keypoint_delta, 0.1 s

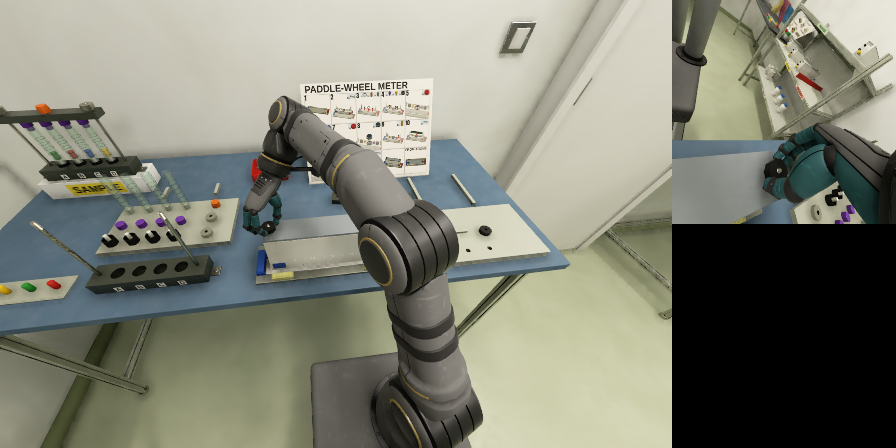R -143 389 357, 0 100 1, -67 0 -74, 22, tips 14 21 104, 20 55 105, 6 57 105. Base. Head -7 47. Camera 528, 0 73 68, 100 0 0

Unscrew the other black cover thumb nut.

R499500502491501489510501509t500499500i499500500m500499500 B500500500
